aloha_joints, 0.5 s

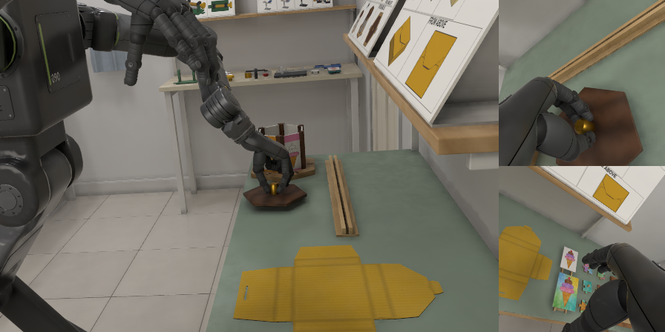R joints 82 77 -46 132 -103 102 -118, 360 -332 1162, 0 0 -100, 97 -26 0, 96, tips 15 -12 123, 21 106 124, 4 106 125, -13 107 122, -28 104 102. L joints 74 41 -108 110 26 -69 98, 453 158 816, 0 0 -100, -99 -13 0, 12, tips 16 -32 124, 24 -58 125, 5 -61 125, -9 -40 58, -21 -40 53. Torso joints 334. Camera 522 -1020 1259, -10 95 -31, 99 7 -9
[1.283, 0.719, -1.880, 1.921, 0.459, -1.196, 1.715, 0.13, 0.016, -0.032, 0.124, 0.024, -0.058, 0.125, 0.005, -0.061, 0.125, -0.009, -0.040, 0.058, -0.021, -0.040, 0.053, 1.428, 1.346, -0.808, 2.304, -1.802, 1.785, -2.060, 1.00, 0.015, -0.012, 0.123, 0.021, 0.106, 0.124, 0.004, 0.106, 0.125, -0.013, 0.107, 0.122, -0.028, 0.104, 0.102, 0.334]

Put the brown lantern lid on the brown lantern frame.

[1.440, 0.838, -1.848, 2.050, 0.616, -1.196, 1.565, 0.00, 0.018, -0.064, 0.109, 0.021, -0.042, 0.118, 0.005, -0.044, 0.116, -0.010, -0.043, 0.056, -0.021, -0.042, 0.051, 1.425, 1.348, -0.811, 2.306, -1.804, 1.781, -2.059, 1.00, 0.015, -0.012, 0.123, 0.021, 0.106, 0.124, 0.004, 0.106, 0.125, -0.013, 0.107, 0.122, -0.028, 0.104, 0.102, 0.335]
